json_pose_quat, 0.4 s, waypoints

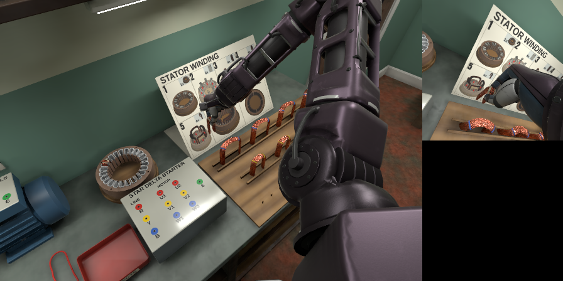R 216 -537 171, 9 5 -99, 36 -93 -1, 0, tips 13 29 104, 14 46 105, 5 37 58, -9 35 51, -18 34 47. Base. Camera 210 4 674, 1 -67 -74, -100 3 -4
{"arm": {"position": [0.216, -0.537, 0.171], "rotation": [0.015, -0.982, -0.183, -0.049], "gripper": 0.000, "thumb": [0.013, 0.029, 0.104], "index": [0.014, 0.046, 0.105], "middle": [0.005, 0.037, 0.058], "ring": [-0.009, 0.035, 0.051], "little": [-0.018, 0.034, 0.047]}, "base": [0.000, 0.000, 0.000]}

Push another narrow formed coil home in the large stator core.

{"arm": {"position": [0.312, -0.494, 0.170], "rotation": [0.028, -0.916, -0.395, -0.059], "thumb": [0.014, 0.032, 0.103], "index": [0.014, 0.043, 0.104], "ring": [-0.008, 0.034, 0.051], "little": [-0.018, 0.033, 0.047]}}
